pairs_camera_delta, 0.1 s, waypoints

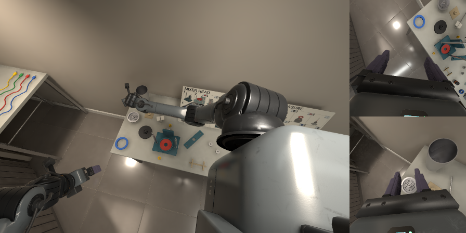R -317 -115 939, -40 -13 91, 85 -44 30, 38. L -368 242 561, -10 19 98, 88 -44 18, 94. Camera 1007, 0 -44 -90

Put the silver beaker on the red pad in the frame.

R: position x=+8 y=-44 z=+26 rotation rx=+1.3 ry=-0.6 rz=-6.5 | L: position x=+0 y=+0 z=+0
